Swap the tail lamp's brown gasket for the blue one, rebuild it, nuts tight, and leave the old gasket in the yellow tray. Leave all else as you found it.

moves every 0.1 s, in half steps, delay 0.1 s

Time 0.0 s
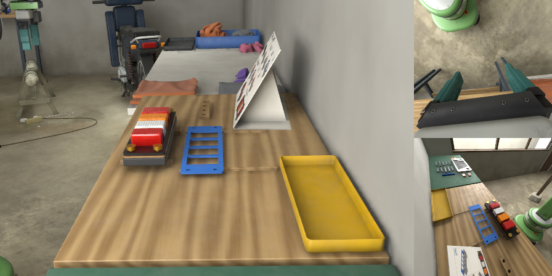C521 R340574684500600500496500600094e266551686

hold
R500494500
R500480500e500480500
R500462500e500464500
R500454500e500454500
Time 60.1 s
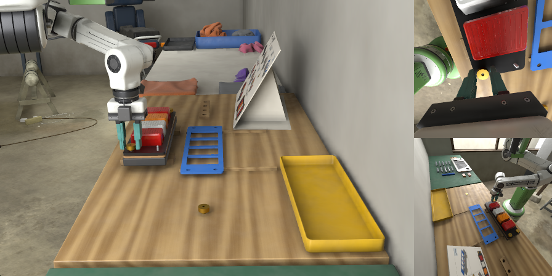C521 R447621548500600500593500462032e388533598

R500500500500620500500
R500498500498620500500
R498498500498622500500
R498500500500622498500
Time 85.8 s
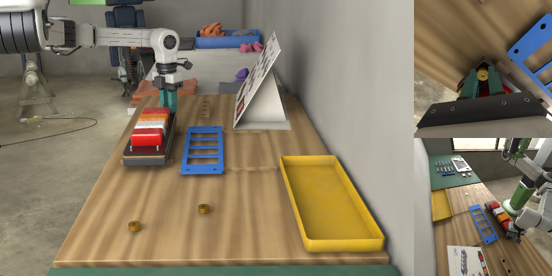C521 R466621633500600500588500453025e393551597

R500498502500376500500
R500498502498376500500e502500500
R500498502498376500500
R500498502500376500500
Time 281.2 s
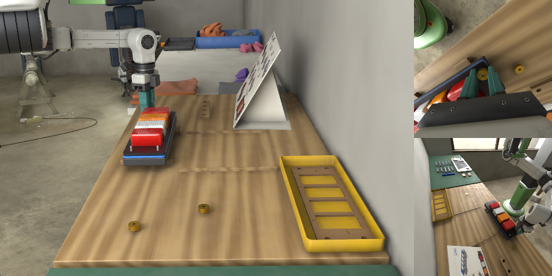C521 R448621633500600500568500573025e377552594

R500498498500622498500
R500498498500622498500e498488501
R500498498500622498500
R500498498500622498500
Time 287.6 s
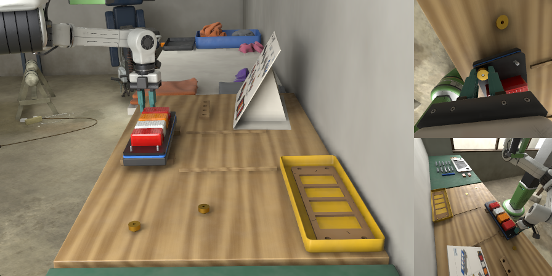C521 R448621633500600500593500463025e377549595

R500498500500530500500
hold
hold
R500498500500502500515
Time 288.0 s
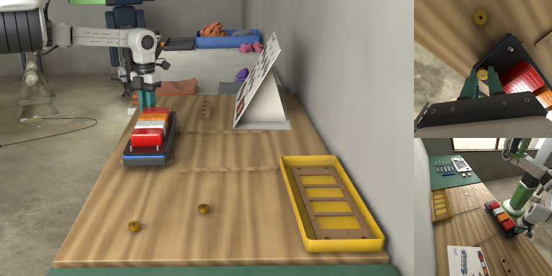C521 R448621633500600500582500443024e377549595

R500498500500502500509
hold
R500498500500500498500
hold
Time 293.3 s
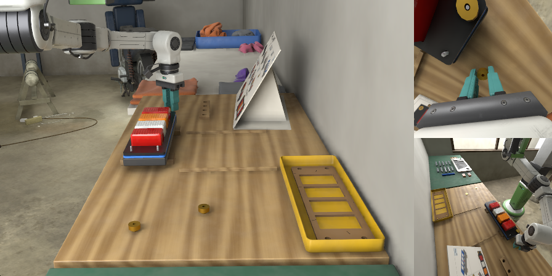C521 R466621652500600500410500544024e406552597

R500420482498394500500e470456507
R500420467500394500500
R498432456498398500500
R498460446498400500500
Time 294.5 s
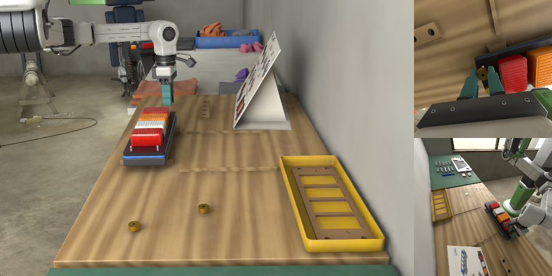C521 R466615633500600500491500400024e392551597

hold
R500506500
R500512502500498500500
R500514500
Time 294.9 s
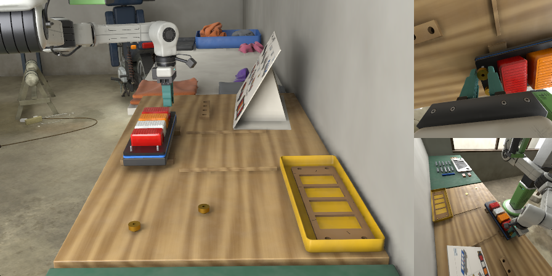C521 R466617633500600500492500400024e392552597

R500512500
R500510500
R500510500
R500512500
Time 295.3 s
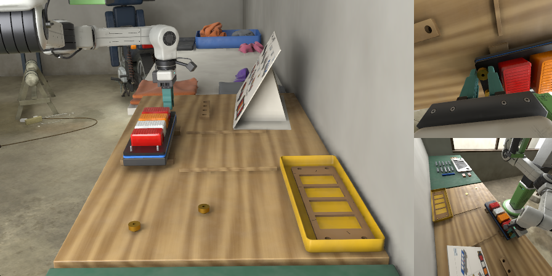C521 R466620633500600500492500400024e392553596

R500512500
hold
hold
R500502500502550500500
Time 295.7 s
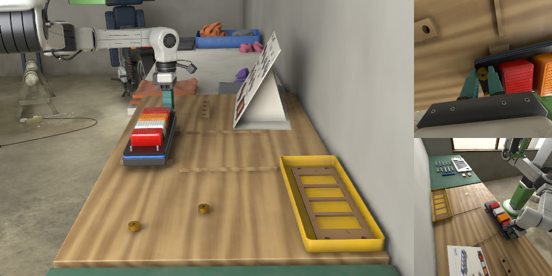C521 R466620633500600500492500400024e393554596

R500502500502600500500e501492502
R500502500500620500500
R500502500500622500500e501490502
R500502500502622500500
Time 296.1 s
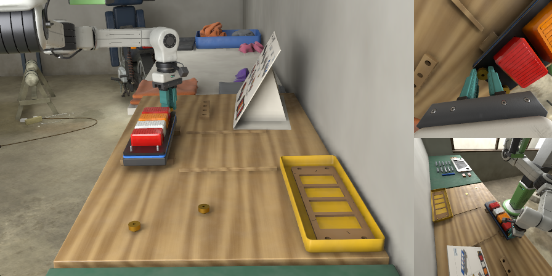C521 R466621633500600500424500435024e393552597

R500502500502622500500e501490502
R500502498500624500500
R500502498500624500500
R500502498500622500500e500494500
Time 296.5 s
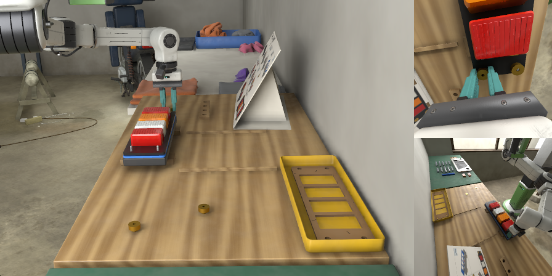C521 R466621633500600500402500519024e393551597

R500502498500622500500
R499502498500622500500e500490502
R499502498500622500500
R499502498500622500500
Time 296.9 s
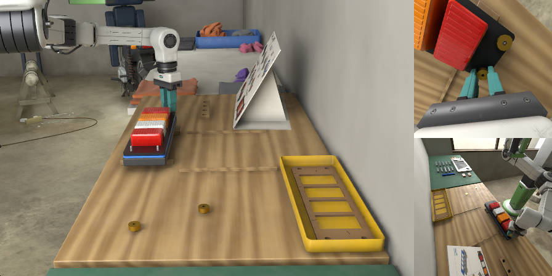C521 R466621633500600500453500588024e393549597

R499502498500622500500e498498500
R499502498500622500500
R498502500500622500500e496492499
R498502500500622500500
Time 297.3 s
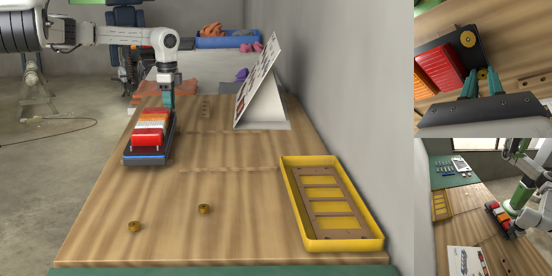C521 R466621633500600500539500592024e393548597

R498502500500622500500e496494499
R498502500502622500500
R498502500502622500500e500492502
R498502500500622500500
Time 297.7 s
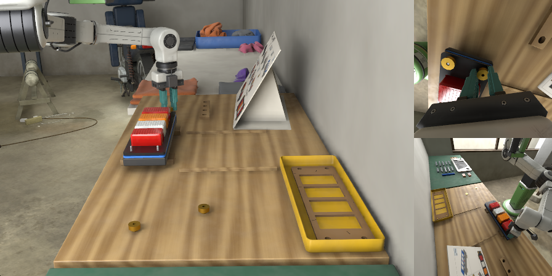C521 R466621633500600500596500528024e393547598

R498502500500622500500
R498500500500620498500e500498502
R498502500500612500515
R498502500500572500508
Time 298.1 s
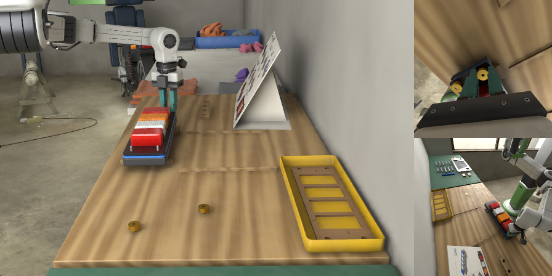C521 R466621633500600500579500439024e393546598

R498500500500528500500
hold
R500500500
hold
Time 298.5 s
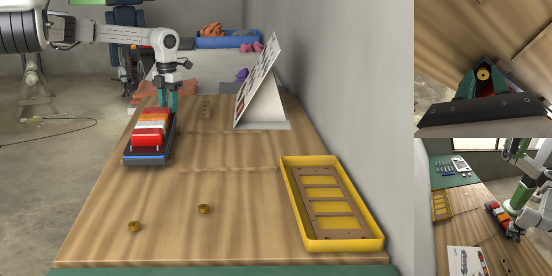C521 R466621633500600500576500435032e393547598

R500500500500492498500
R500498500500452500500
R500498500500406500500e500498500
R500498500500382500500
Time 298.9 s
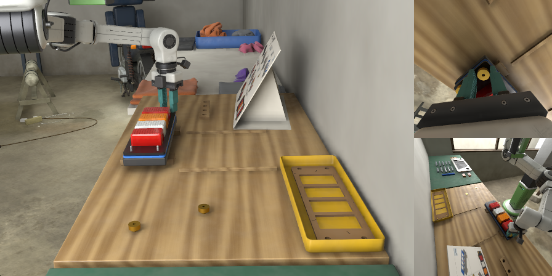C521 R466621633500600500593500464032e393547598

R500498500500378500500e502500500
R500500500498378500500
R500498500500378500500e500502500
R498498500500378500500
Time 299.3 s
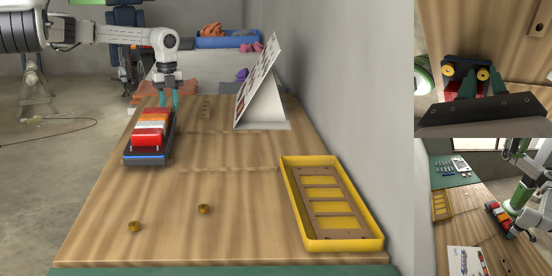C521 R466621633500600500586500550032e393548598

R500498500500380500500e500500500
R500500500498378500500
R500498500500378500500
R500500498500378500500e500502500
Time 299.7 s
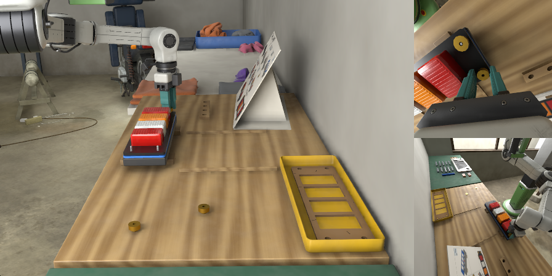C521 R466621633500600500515500599032e393549597

R500500498498378500500
R500498500498378500500
R500500500500378500500e504502501
R500500500500380500500
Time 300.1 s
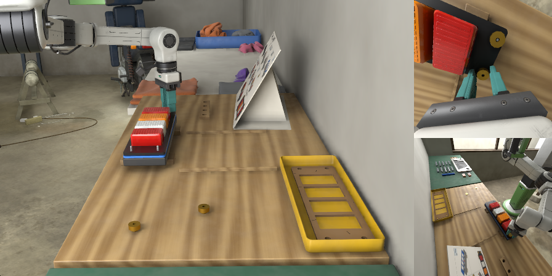C521 R466621633500600500433500574032e393550597

R500498500500380500500
R498500500498378500500e500504500
R500500498498378500500
R500498500500378500500
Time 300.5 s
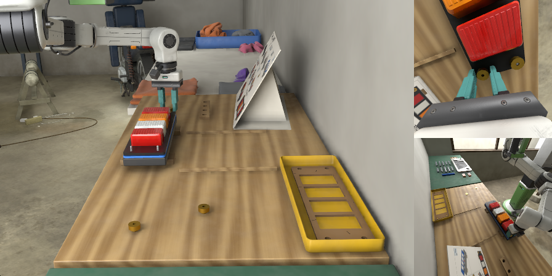C521 R466621633500600500401500484032e393551597

R500498500500378500500e500508498
R500500500500378500500
R500500500498378500500e500508498
R500500498498378500500
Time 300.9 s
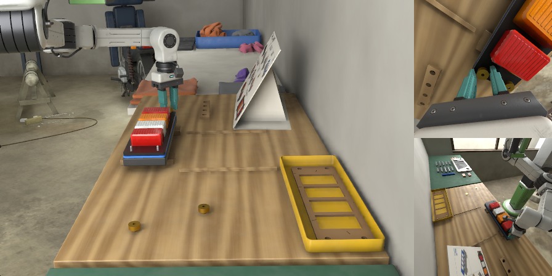C521 R466621633500600500441500419032e393553597

R500498500500386500468e499508498
R500500500500428500500
R500500500500472500500
hold
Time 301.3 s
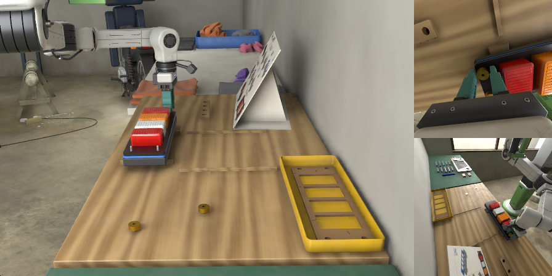C521 R466621633500600500492500400026e393554596

hold
hold
R500500500500510500500
R500500500500550500500e500492502
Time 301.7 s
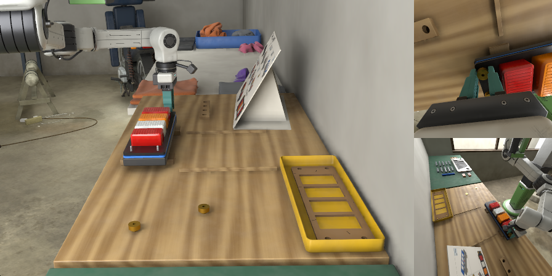C521 R466621633500600500490500401025e393554596

R500500500500594500500
R500500500500616500500
R500500500502622500500e500490502
R500498500502622500500
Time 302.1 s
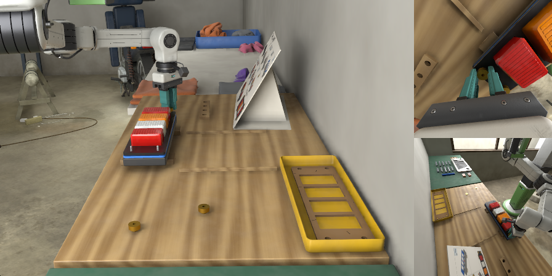C521 R466621633500600500424500435025e393552597

R500498500500622500500e500486502
R500498500500622498500
R500498500500622498500
R498498500500622500500e500490502
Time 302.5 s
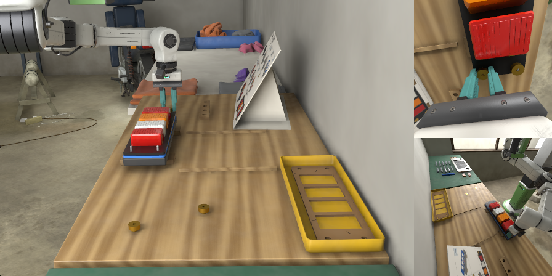C521 R466621633500600500404500530025e393551597

R498498500500622500500
R498498500500622500500
R498498500500622498500e500494502
R498498500500622498500
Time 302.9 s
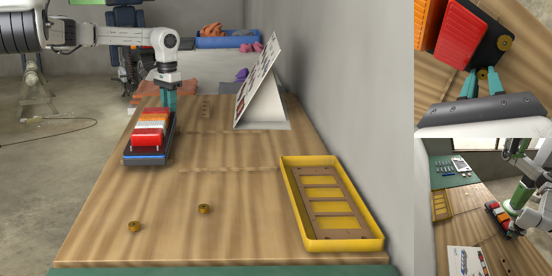C521 R466621633500600500453500588025e393549597

R498498500500622500500
R498498500502622500500e501490502
R498498500502620500500
R498498500500620500500
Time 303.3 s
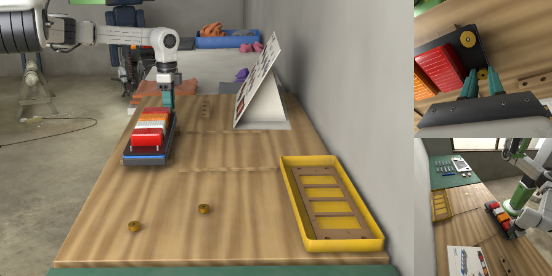C521 R466621633500600500539500592025e393548598

R498498500502622500500e501496502
R498498500502622500500
R498498500500622500500e498496500
R500498500500622500500
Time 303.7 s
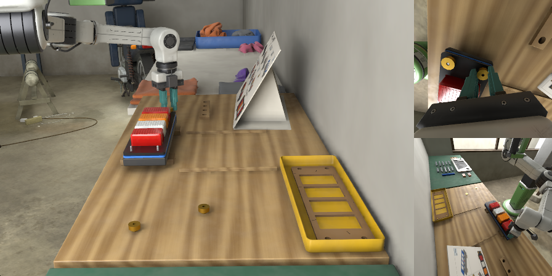C521 R466621633500600500596500528025e393548598

R500498500500622498500e501490502
R500498500500622498500
R500498500502614499515
R500498500500572498507
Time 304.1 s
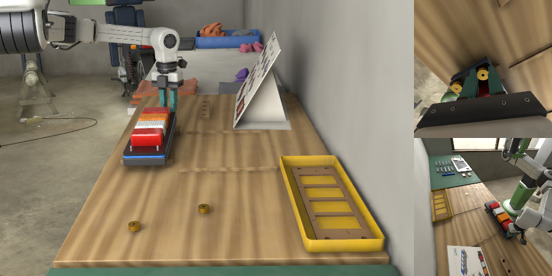C521 R466621633500600500583500445025e393547598

R500498500500528500500
hold
hold
hold
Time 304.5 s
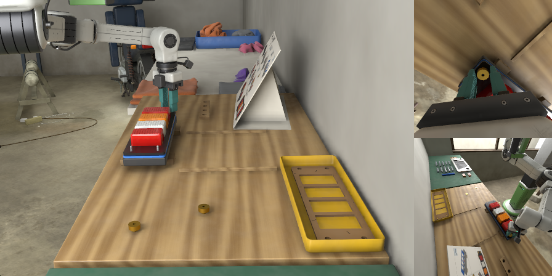C521 R466621633500600500576500435032e393547598

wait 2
R498500500500450500500e498496500
R498500500500402500500
R500498500500380500500
R500500500500378500500e500502500
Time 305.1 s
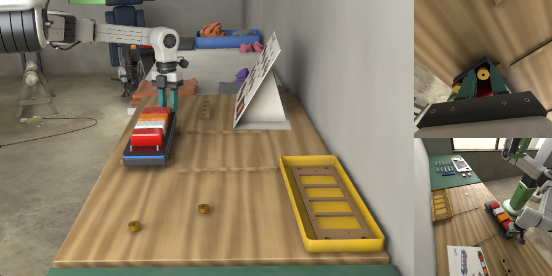C521 R466621633500600500597500475032e393547598

R500500500500378500500
R500498500500378500500e500500500
R500500498498378500500
R500500500500378500500e502502500
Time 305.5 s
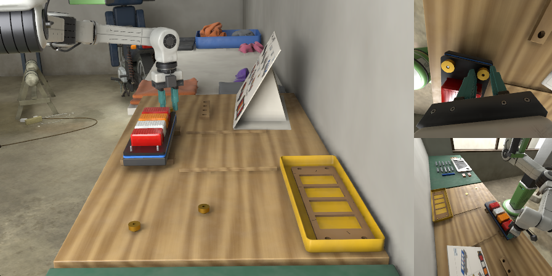C521 R466621633500600500573500568032e393548598

R500500500500378500500
R500498500500380500500
R498500500498380500500e500504500
R500500498498378500500
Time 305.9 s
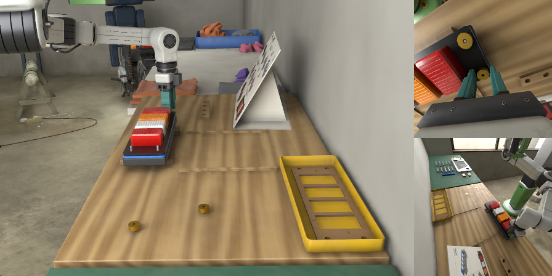C521 R466621633500600500505500600032e393549597

R500498500500378500500
R500500500500378500500e502502500
R500500500500378500500
R500498500500378500500
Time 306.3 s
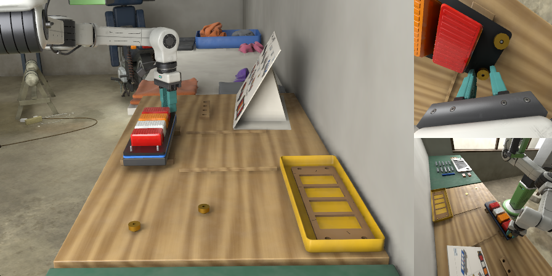C521 R466621633500600500425500566032e393550597

R500500498498378500500e499508498
R500500500498378500500
R500500500500378500500e502502500
R500500500500378500500
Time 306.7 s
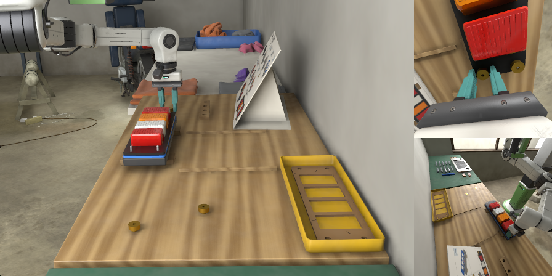C521 R466621633500600500401500483032e393551597

R500498500500378500500
R500498500498378500500e499508498
R500500498498380500500
R500500500500388500468
